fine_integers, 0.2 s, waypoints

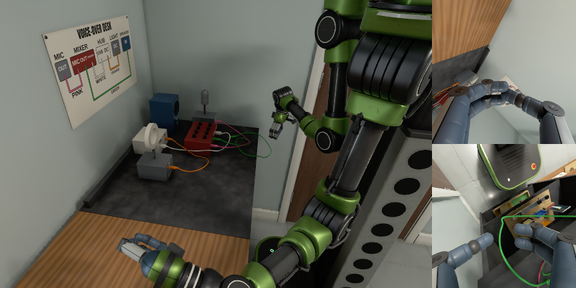R 211 -415 3, 12 30 -95, 35 88 32, 30, tips 0 -24 129, 12 23 131, -12 23 130. L 541 449 226, 84 -51 -20, 46 46 75, 0, tips 0 4 129, 12 -2 130, -12 -3 130. Base. Camera 318 755 688, 14 -83 -54, -98 -18 2
21100,-41525,267,5670,29829,4973,3047,0,-2448,12924,1151,2299,13055,-1152,2320,13040,54070,44887,22625,11651,13481,2408,0,0,431,12884,1151,-220,12976,-1152,-342,13025,0,0,0

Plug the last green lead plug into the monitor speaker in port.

21139,-41554,753,5631,29834,5047,3186,0,-2455,12907,1152,2350,13051,-1151,2398,13013,54121,44913,22552,11646,13481,2403,0,0,341,12823,1152,-300,13009,-1151,-149,12968,-10,9,3
